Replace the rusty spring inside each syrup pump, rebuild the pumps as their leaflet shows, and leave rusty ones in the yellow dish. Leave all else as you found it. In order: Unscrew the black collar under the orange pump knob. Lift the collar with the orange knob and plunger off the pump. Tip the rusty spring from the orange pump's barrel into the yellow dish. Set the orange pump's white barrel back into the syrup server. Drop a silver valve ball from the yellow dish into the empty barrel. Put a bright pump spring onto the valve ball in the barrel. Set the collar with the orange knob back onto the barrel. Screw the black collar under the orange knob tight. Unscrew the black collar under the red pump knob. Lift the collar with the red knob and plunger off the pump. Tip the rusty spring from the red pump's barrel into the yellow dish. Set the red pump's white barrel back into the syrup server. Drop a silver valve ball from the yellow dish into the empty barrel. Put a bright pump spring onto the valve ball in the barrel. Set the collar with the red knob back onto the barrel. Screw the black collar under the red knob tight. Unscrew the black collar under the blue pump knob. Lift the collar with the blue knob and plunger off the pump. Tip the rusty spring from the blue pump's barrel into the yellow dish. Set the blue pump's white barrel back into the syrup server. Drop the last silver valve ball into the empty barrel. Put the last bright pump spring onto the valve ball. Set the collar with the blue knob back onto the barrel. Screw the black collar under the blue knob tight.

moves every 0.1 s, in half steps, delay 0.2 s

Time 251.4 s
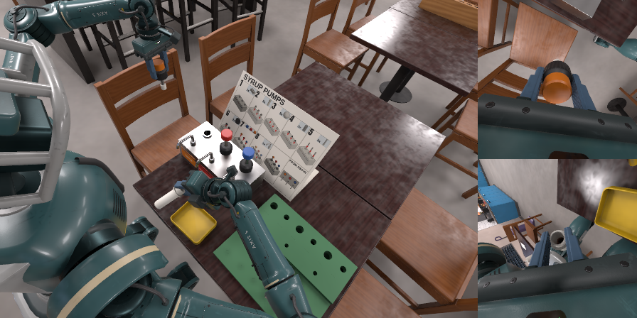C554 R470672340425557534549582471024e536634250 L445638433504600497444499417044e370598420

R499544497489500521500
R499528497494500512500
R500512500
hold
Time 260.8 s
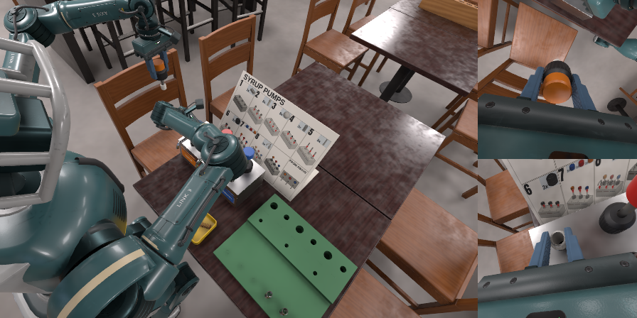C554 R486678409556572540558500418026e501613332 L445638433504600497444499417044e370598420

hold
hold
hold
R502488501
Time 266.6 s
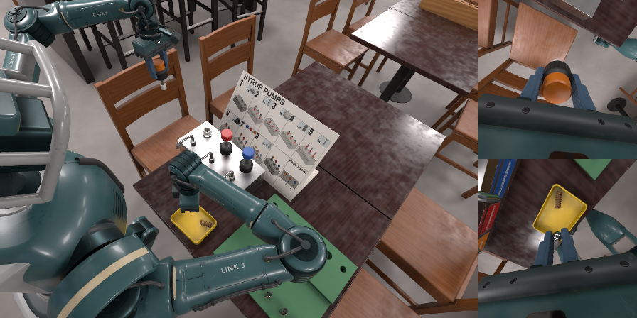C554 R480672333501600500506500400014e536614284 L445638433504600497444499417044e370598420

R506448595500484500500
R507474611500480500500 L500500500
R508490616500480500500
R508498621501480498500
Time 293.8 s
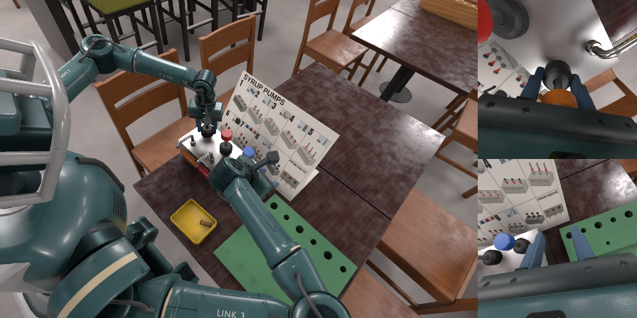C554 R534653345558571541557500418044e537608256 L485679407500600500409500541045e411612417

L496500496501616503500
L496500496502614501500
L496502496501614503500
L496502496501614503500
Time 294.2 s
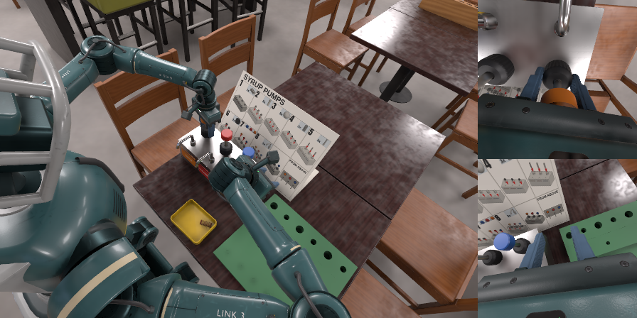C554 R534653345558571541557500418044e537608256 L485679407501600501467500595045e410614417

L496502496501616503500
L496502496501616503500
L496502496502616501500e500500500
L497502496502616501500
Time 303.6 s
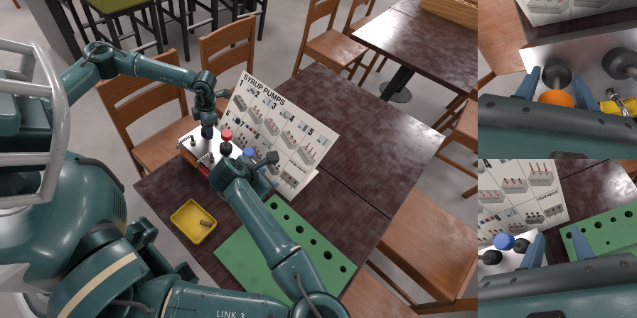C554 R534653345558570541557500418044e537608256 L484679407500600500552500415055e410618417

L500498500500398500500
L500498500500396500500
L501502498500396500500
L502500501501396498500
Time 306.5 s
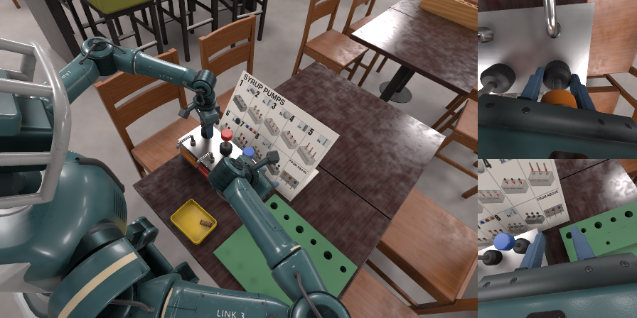C554 R534653345558571541557500418044e537608256 L484679407500600500472500596043e410614417

L501498498500612500500
L500498496500614500500
L500498496500614500500
L500498496500612500500
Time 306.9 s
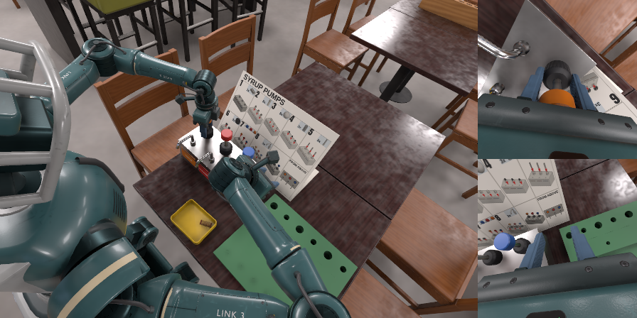C554 R534653345558571541557500418044e537608256 L484679407500600500552500586043e410616417

L498498495500614500500
L498498495500614500500e500498500
L498498495500612500500
L498498495500614500500
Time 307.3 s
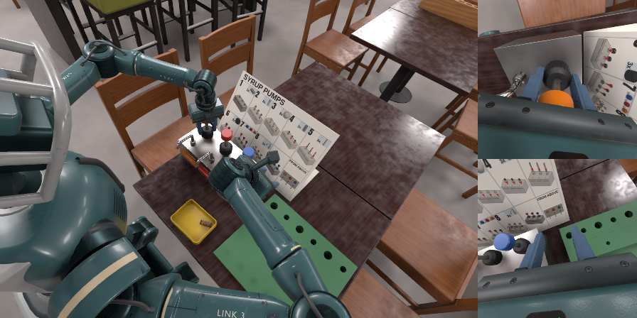C554 R534653345558571541557500418044e537608256 L484679408500600500598500520043e410616417

L496498494500614500500
L496498494500610500500
L496498494500588500500
L495498493500560500500
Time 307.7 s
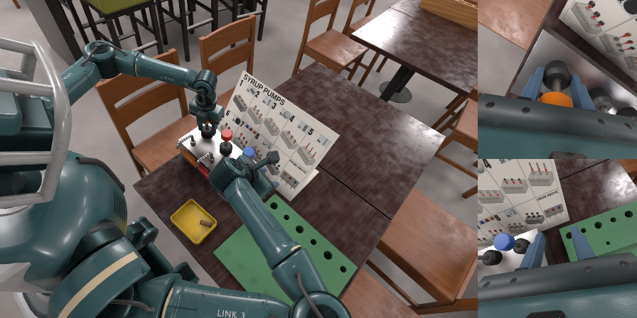C554 R534653345558571541557500418044e537608256 L484680408500600500581500442043e411617417

L494498495500532500500
hold
hold
L494498495500536500500
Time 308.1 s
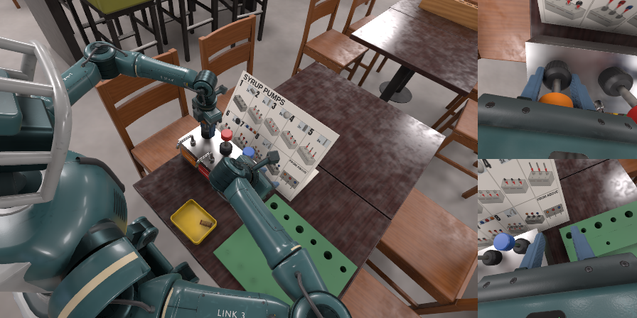C554 R534653345558571541557500418044e537608256 L485680408500600500562500421043e410618417

L494498495500568500500
L494498495499566502500
L494498495499548502500
L494498495499528502500
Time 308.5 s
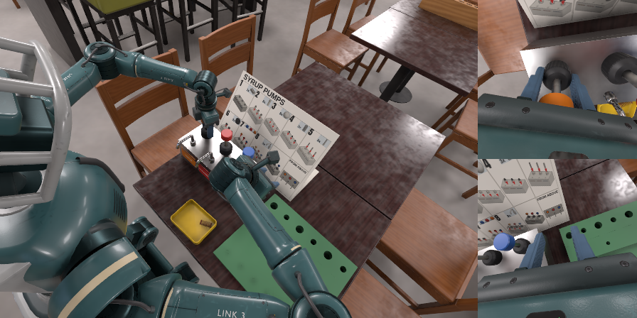C554 R534653345558571541557500418044e537608256 L485680408501600500531500405043e410618417

hold
hold
L493498496499500502514
L493498496499498502512
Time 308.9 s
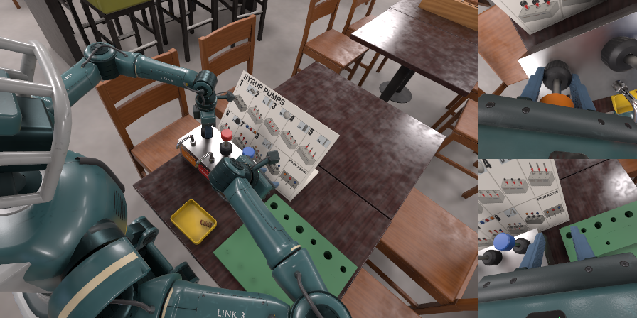C554 R534653345558571541557500418044e537608256 L485680408501600500519500402043e410618417

L496498498500498500500
hold
L500500500500494500500
L500500500500468500500e503494499
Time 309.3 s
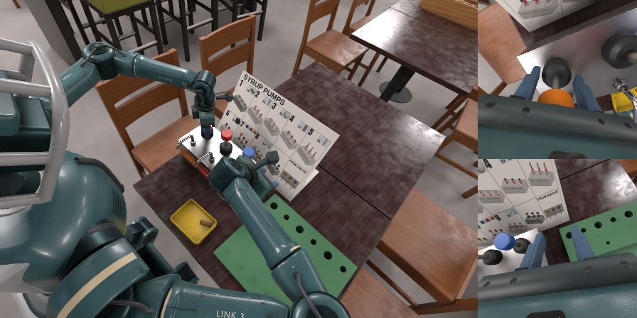C554 R534653345558570541557500418044e537608256 L484679407500600500519500402055e410618418

L500500500500438500500
L502500501500420500500
L500500500500414500500
L500500500500412500500
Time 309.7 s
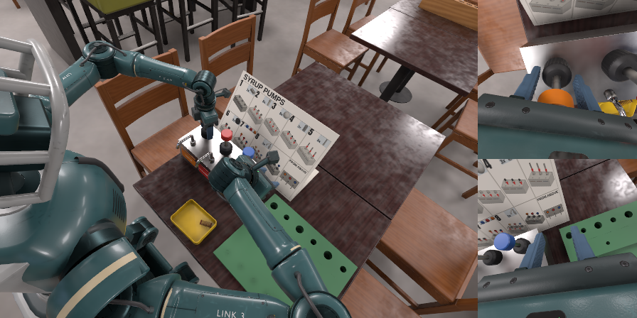C554 R534653345558570541557500418044e537608256 L484679407500600500561500421055e410617417

L500500500500412500500
L500500500500412500500e498490499
L500498500500416500500
L502498501500432500500
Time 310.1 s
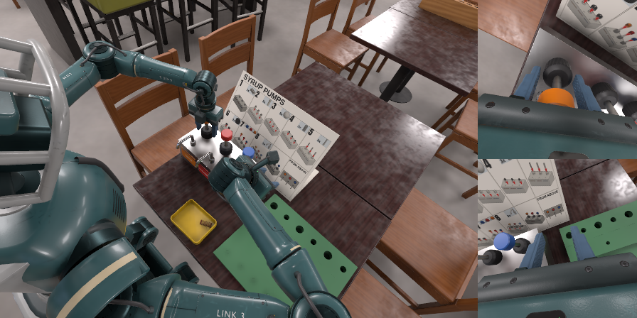C554 R534653345558571541557500418044e537608256 L484679407500600500597500474055e410617417

L502498501500452500479
L500500500500476500500
L500500500500492500500
hold
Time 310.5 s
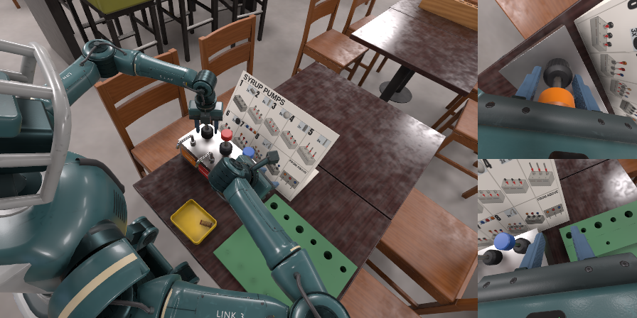C554 R534653345558571541557500418044e537608255 L484679407500600500600500504045e411616417

L498500499500506500500
L498502499500536500500
L498502499500564500500
L498502499500566500500
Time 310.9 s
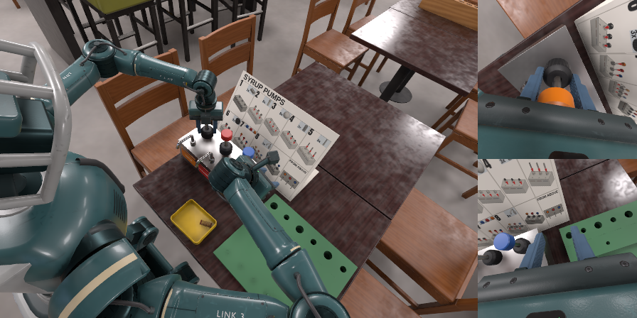C554 R534653345558570541557500418044e537608255 L484679407501600500599500487044e411616417

L498504499500550500500
L498504499500528500500
hold
hold
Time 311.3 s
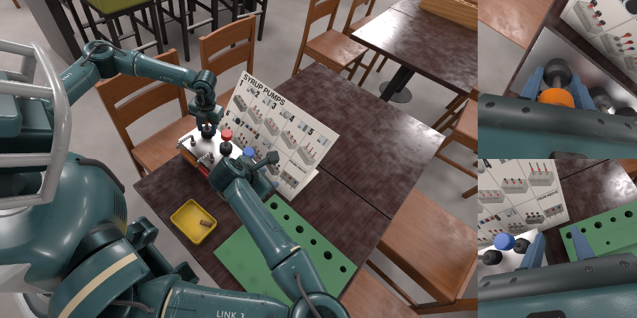C554 R534653345558570541557500418044e537608255 L484679407501600500591500458044e410617417

L498502499500528500500
L498502499500556500500
L498502499500556500500
L498504499500542500500
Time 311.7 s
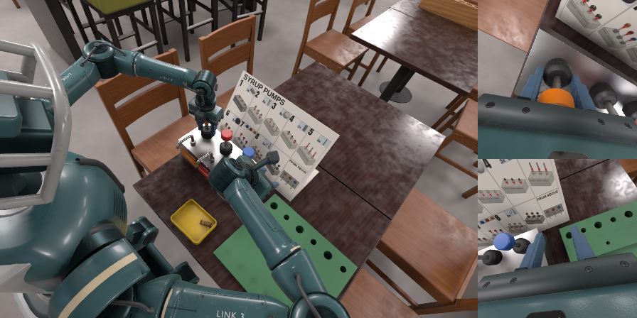C554 R534653345558571541557500418044e537608255 L484679407501600500581500441044e410617417

L498502499500522500500
hold
hold
L498502499500534500500
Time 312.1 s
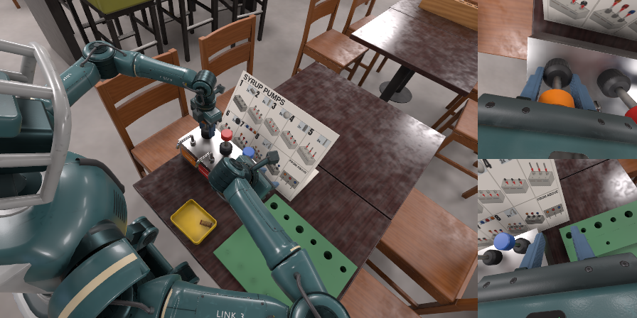C554 R534653345558570541557500418044e537608255 L484679408501600500568500427044e410617417

L498502499500566500500
L498502499499566502500
L498502499499548502500
L498502499500526500500
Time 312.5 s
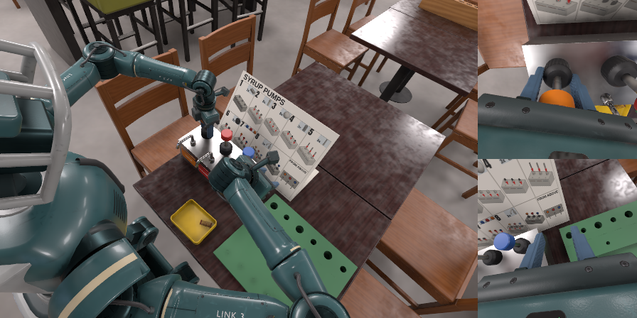C554 R534653345558570541557500418044e537608255 L484679408500600500539500408044e410618418

hold
hold
L498500499499500502514
L498500499499500502511
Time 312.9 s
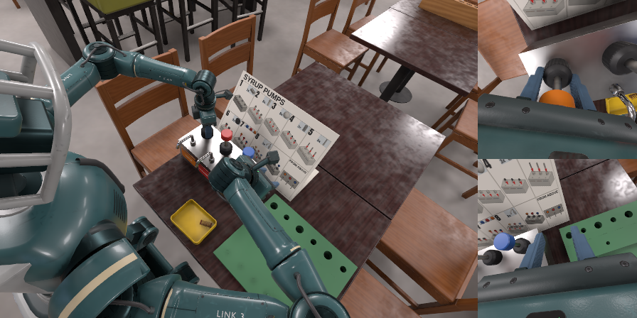C554 R534653345558570541557500418044e537608255 L484679408500600500528500404044e410618418

L500500500
hold
L501500498501494498500
L501500498501464498500e500490500
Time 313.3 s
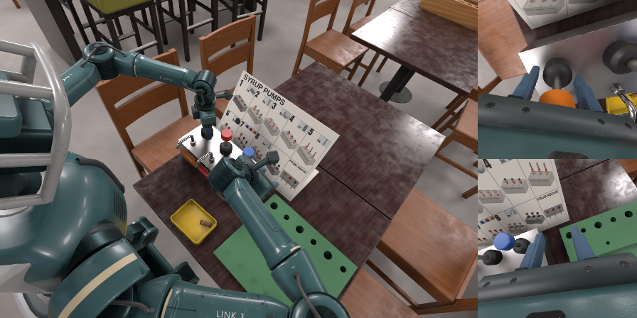C554 R534653345558570541557500418044e537608255 L484679408500600499528499404058e410618417

L500500500500430500507
L502498501500410500500
L500500500500404500500
L500500500500402500500
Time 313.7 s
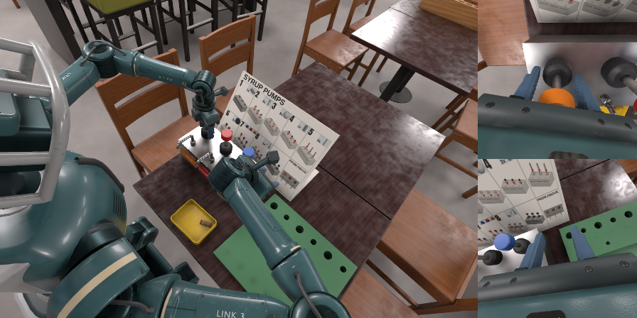C554 R534653345558570541557500418044e537608256 L484679407500600500566500425055e410617417

L500500500500400500500
L500500500500400500500
L500500500500402500500
L500500500500402500500
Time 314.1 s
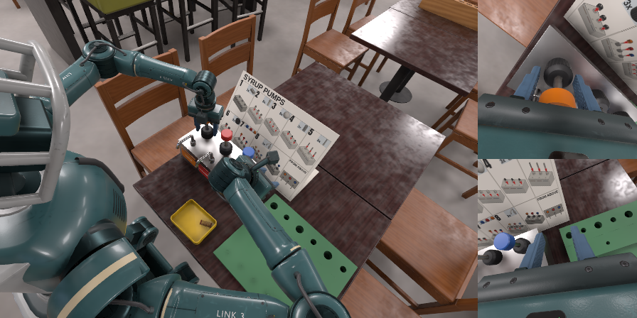C554 R534653345558570541557500418044e537608256 L484679407500600500600500497055e410617417

L500500500500402500500e498490499
L500500500500402500500
L500500500500404500500
L500498500501422498500
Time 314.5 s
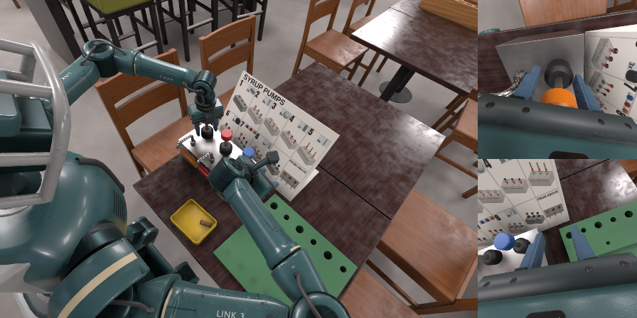C554 R534653345558571541557500418044e537608255 L484679407500600500582500557055e410615417

L500500500501446498500
L500500500500472500500
hold
L500502500
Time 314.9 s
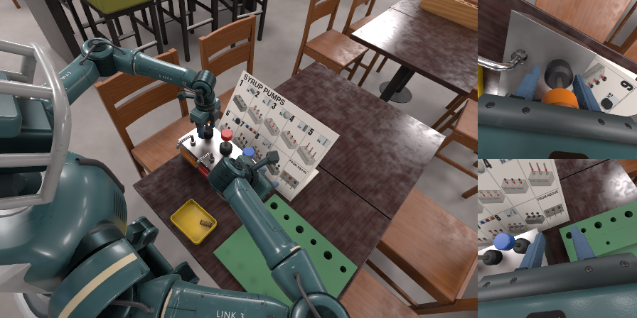C554 R534653345558570541557500418044e537608255 L484679406500600501551499586055e410615417

L500502500500502500479
hold
hold
hold
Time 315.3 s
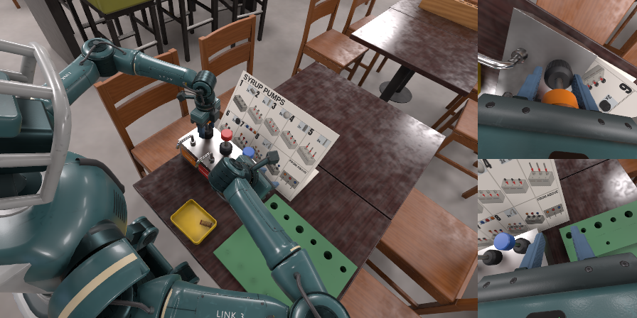C554 R534653345558571541557500418044e537608255 L484679407501600501551499586045e410615417

L497500496500506500500
L497500496500534500500
L497500496499566502500
L497500496499586502500
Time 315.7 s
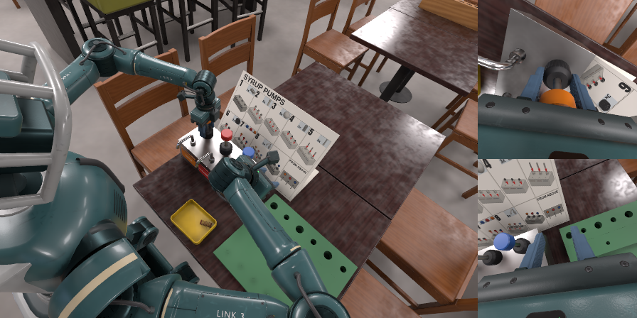C554 R534653345558571541557500418044e537608255 L484679407501600501564499577044e410615417

L497500496499590502500
L497500496499574502500
L497500496499552502500
L498500495500530500500
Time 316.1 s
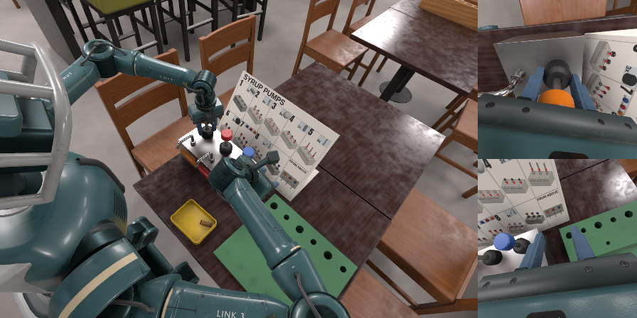C554 R534653345558571541557500418044e537608255 L484680407501600500594499535044e410616417

hold
hold
L498500495499508502515
L498500495499508502512
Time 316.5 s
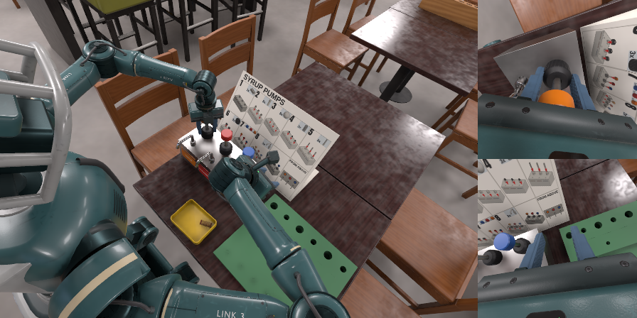C554 R534653345558571541557500418044e537608255 L484680407501600501597499526044e410617417

hold
hold
L500498500500502500510
L500486500
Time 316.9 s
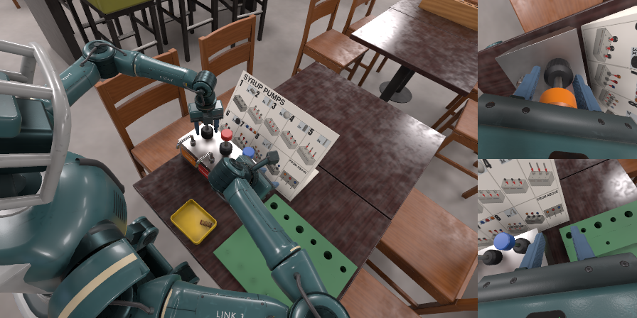C554 R534653345558570541557500418044e537608255 L484680407500600500597500523056e410617417

L500470500
L499444502
L498420504e495454497
L497404501
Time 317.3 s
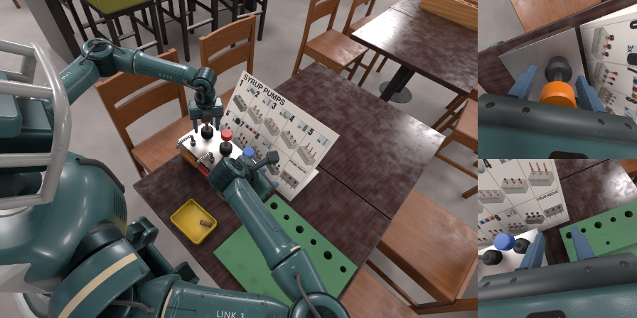C554 R534653345558570541557500418044e537608255 L484671407500600500597500522066e410614417

L499404497500502500500
L505422491500512500500
L509446487500526500500
L518474482500548500500
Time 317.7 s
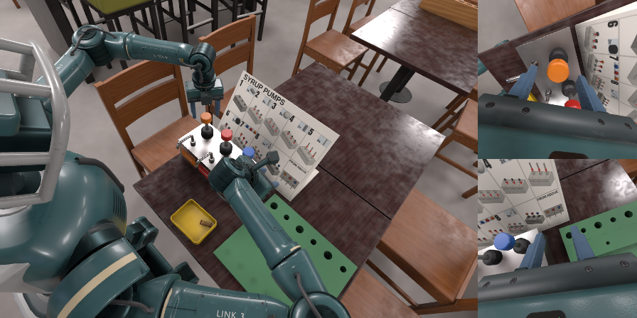C554 R534653345558570541557500418044e537608256 L484653406501600500599499516066e410604416

L525494477500568500500
L531510471499584502500
L533514465500598500500
L536516464500604500500
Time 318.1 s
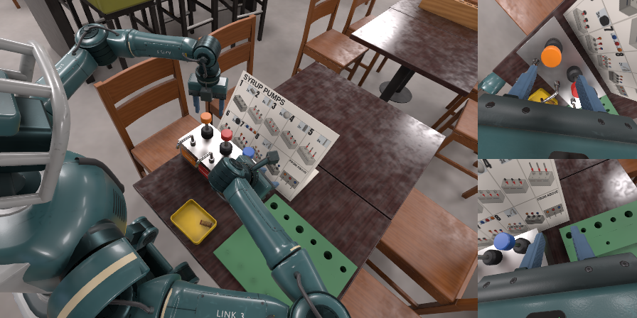C554 R534653345558570541557500418044e537608256 L490652401500600500593500464066e415604413

L536514464500604500500
L535514466500594500500
L529514470500582500500
L525510477500568500500
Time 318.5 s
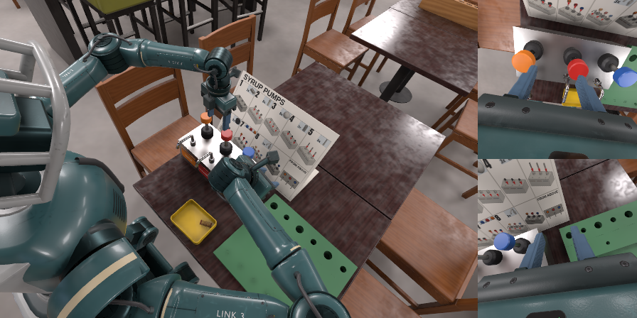C554 R534653345558570541557500418044e537608256 L496654395500600499553500415066e423607409

L520506483500554500500
L515502488500536500500
L509502491501520498500
L504500496501510498500
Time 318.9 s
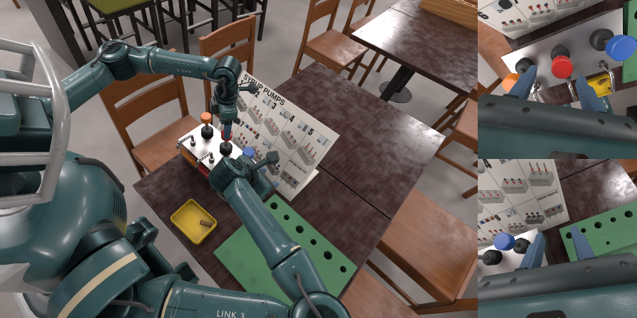C554 R534653345558570541557500418044e537608256 L501656391499600500513500401066e428608405

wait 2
L500500500
L500502500
L502510501
L504524502
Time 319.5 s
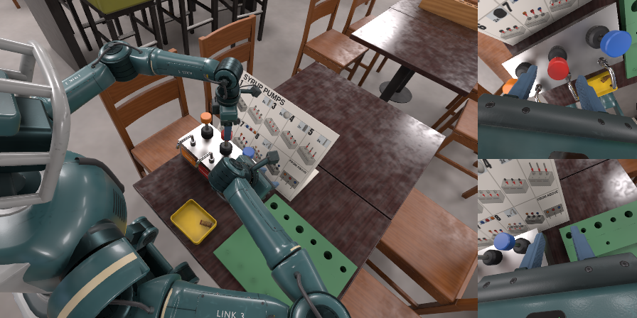C554 R534653345558570541557500418044e537608256 L502656390500600500510500401066e429609405

L504544502
L504562502
L500570500
L499566497
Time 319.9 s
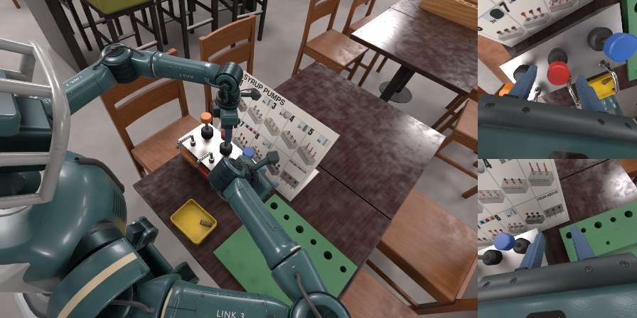C554 R534653345558570541557500418044e537608256 L502665391500600500510500401066e429613405

L499554497
L500542500
L500530500
L500518500500500500468
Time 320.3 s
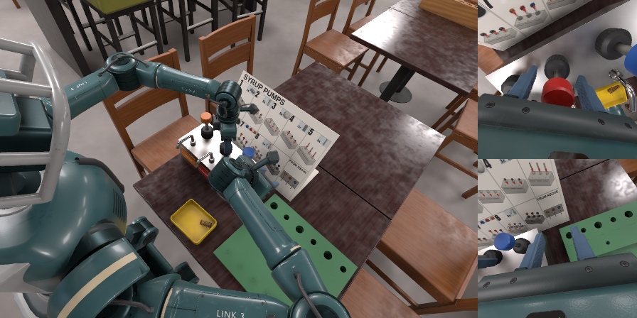C554 R534653345558570541557500418044e537608256 L502677390500600500510500401066e429619406

L500510500
hold
hold
L500500500
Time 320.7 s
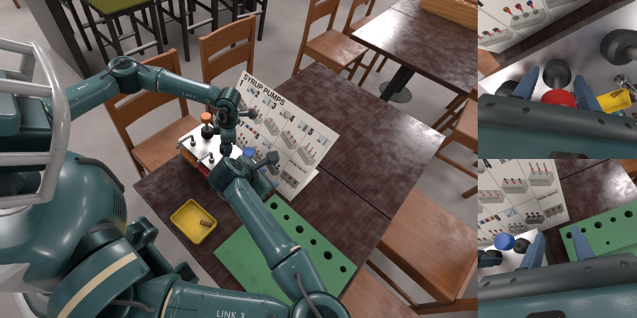C554 R534653345558570541557500418044e537608256 L502679390500600500511500401045e429620406

hold
hold
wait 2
L500500500498458499500e500492500
L500500500498416499500
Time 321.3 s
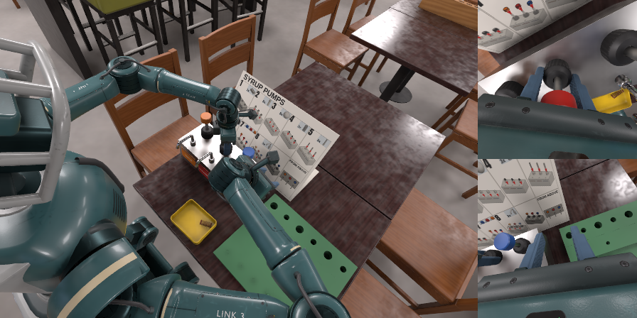C554 R534653345558570541557500418044e537608256 L502679390500600500511500401044e429620406

L500500500498396499500
L500500500498392499500
L500500500498388499500
L500500500498388499500
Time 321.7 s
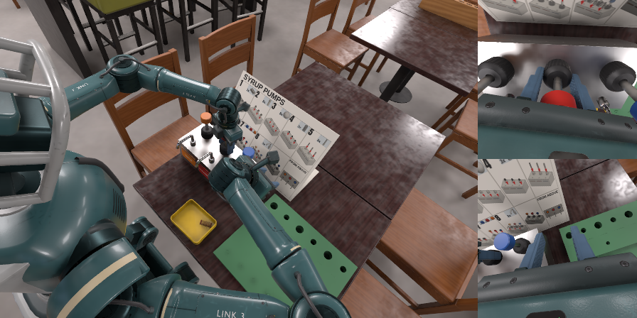C554 R534653345558570541557500418044e537608256 L502679390500600500571500430044e429619406

L500500500500388500500
L500500500500388500500
L500500500501388498500
L500500500501388498500
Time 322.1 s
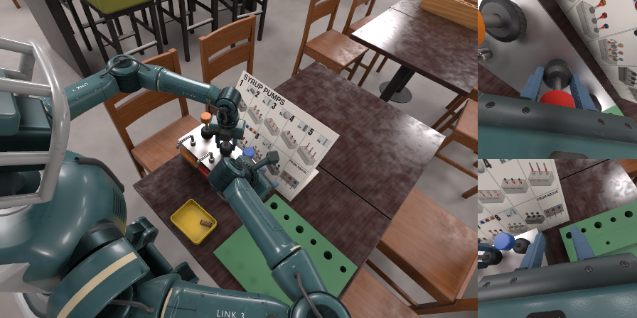C554 R534653345558570541557500418044e537608256 L502679390500600500600500505044e429619406

L500500500501388498500
L500500500501388498500
L500500500501388498500
L500500500500388500500
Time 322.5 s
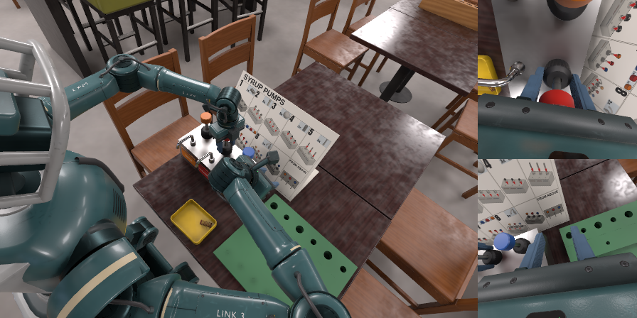C554 R534653345558570541557500418044e537608256 L502679389500600500556500583044e429619406

L500500500500388500500e500492500
L500500500502388501500
L502500501502388501500
L500500500502388501500
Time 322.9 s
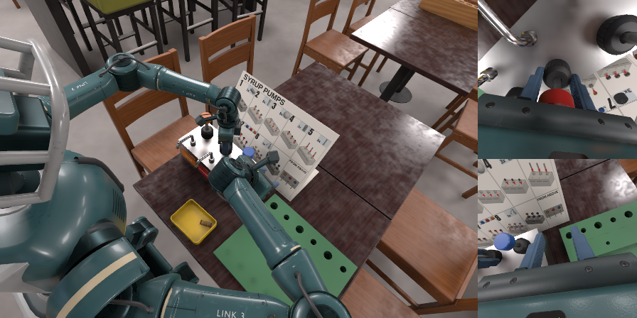C554 R534653345558570541557500418044e537607256 L502679389500600500477500597044e429617406

L500500500502388501500
L500500500502388501500
L500500500502388501500
L502500501502388501500
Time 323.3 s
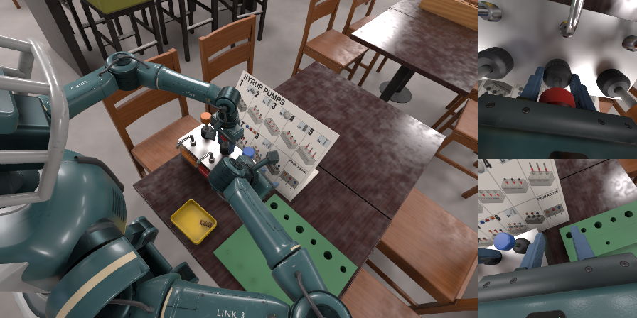C554 R534653345558570541557500418044e537608256 L503679389500600500419500558044e429617406

L500500500500388500500e504490497
L500500500500388500500
L500500500499388502500
L500500500499392502500
